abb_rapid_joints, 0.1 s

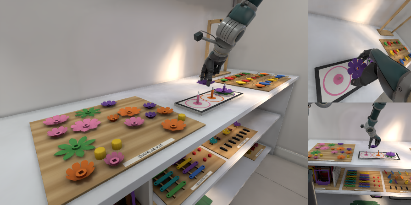R joints 6 104 -64 112 14 -35 138, 311 -540 102, 10 9 -99, 50 -86 -3, 72, tips 15 2 125, 24 90 125, 6 88 126, -10 41 60, -21 40 55. Torso joints 785. Base. Camera 100 158 261, 54 -77 -35, -82 -57 -2
MoveAbsJ [6.0,104.5,-63.9,111.5,14.2,-35.4,137.6], vmax, fine, tool0;
g_MoveTo 72.0;
Set_thumb [15.2,1.6,124.9];
Set_index [24.3,89.7,125.4];
Set_middle [5.7,87.5,125.6];
Set_ring [-9.5,41.0,60.5];
Set_little [-21.4,40.0,54.6];
Set_torso [784.8];
Set_base [0.0,0.0,0.0];

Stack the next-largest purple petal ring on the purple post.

MoveAbsJ [7.8,105.9,-69.1,104.9,9.6,-26.4,142.2], vmax, fine, tool0;
g_MoveTo 57.5;
Set_thumb [15.4,5.6,125.4];
Set_index [24.0,86.6,125.6];
Set_middle [5.7,87.0,125.5];
Set_ring [-9.6,41.1,60.4];
Set_little [-21.2,40.0,54.5];
Set_base [-0.1,0.0,0.0];
